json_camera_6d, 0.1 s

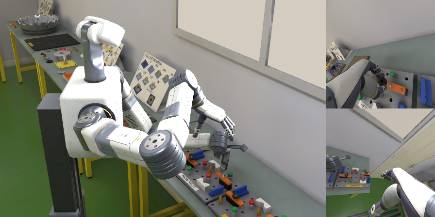R 168 88 1329, 1 90 45, 100 -1 0, 96, tips 15 -12 123, 21 106 124, 4 106 125, -13 107 122, -28 104 102. L 276 263 1775, 2 89 46, -29 45 -85, 21, tips 15 -29 124, 23 -64 125, 6 -65 125, -10 -42 56, -22 -42 51. Base. Camera 1126, -1 -90 -44
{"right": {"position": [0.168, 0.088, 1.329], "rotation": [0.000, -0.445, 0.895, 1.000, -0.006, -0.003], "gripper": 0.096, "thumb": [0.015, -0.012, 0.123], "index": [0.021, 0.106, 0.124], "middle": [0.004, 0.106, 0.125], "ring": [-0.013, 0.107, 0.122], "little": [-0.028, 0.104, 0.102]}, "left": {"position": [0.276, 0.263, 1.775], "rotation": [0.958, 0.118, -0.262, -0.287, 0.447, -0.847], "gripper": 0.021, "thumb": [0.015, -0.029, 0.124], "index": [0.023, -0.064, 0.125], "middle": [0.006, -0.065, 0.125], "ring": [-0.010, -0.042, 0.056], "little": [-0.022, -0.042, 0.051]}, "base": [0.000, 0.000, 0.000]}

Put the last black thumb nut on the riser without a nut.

{"right": {"position": [0.168, 0.088, 1.330], "rotation": [0.000, -0.445, 0.895, 1.000, -0.006, -0.003], "gripper": 0.096, "thumb": [0.015, -0.012, 0.123], "index": [0.021, 0.106, 0.124], "middle": [0.004, 0.106, 0.125], "ring": [-0.013, 0.107, 0.122], "little": [-0.028, 0.104, 0.102]}, "left": {"position": [0.276, 0.276, 1.773], "rotation": [0.969, 0.102, -0.226, -0.248, 0.450, -0.858], "gripper": 0.006, "thumb": [0.016, -0.041, 0.121], "index": [0.023, -0.059, 0.124], "middle": [0.006, -0.059, 0.123], "ring": [-0.011, -0.043, 0.056], "little": [-0.021, -0.041, 0.052]}, "base": [0.000, 0.000, 0.000]}
